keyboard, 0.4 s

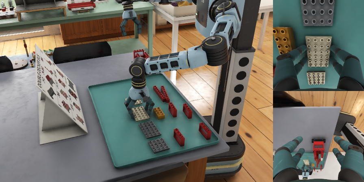R -47 591 1660, 11 94 -33, 95 -1 31, 80, tips 19 -48 131, 19 48 131, -19 48 131, -19 -48 131. L -8 729 1013, 0 100 0, -95 -1 -32, 60, tips 19 38 131, 19 -38 131, -19 -38 131, -19 38 131. Base. Camera 1510, -2 52 85, 100 3 0

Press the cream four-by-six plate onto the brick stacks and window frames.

L> a1 f3 x1
